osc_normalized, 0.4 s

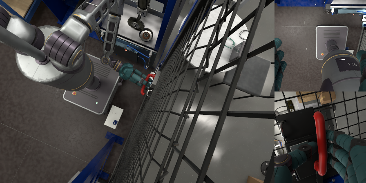R 124 -610 395, -11 -96 -25, 25 22 -94, 10, tips 0 -20 232, 37 17 235, 0 18 235, -37 18 235. L 355 189 706, 0 0 -100, 0 -100 0, 202, tips 0 120 232, 37 -117 235, 0 -117 235, -37 -117 235. Camera -96 -615 1538, 12 4 -99, 39 -92 1

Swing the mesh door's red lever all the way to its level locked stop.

[-0.013, 0.000, 0.124, -0.075, 0.402, -0.024, 0.89, 0.000, -0.007, 0.006, 0.000, 0.004, -0.006, 0.000, 0.000, 0.000, 0.000, 0.000, 0.000, 0.000, 0.000, 0.000, 0.000, 0.000, 0.000, -1.00, 0.000, 0.000, 0.000, 0.000, 0.000, 0.000, 0.000, 0.000, 0.000, 0.000, 0.000, 0.000]
